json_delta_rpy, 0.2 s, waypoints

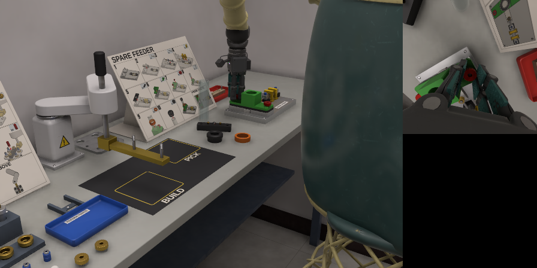R 652 -496 925, 0 1 -100, 68 -74 0, 24. Base. Camera -132 960 1449, 50 -78 -38, -84 -54 0

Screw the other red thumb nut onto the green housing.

{"arm": {"position": {"x": -1.6, "y": -0.4, "z": -0.4}, "rotation": {"roll": -0.4, "pitch": 0.3, "yaw": -28.0}, "grip": 0.13}, "base": {"forward": 0.0, "left": 0.1, "turn_left": 0.0}}
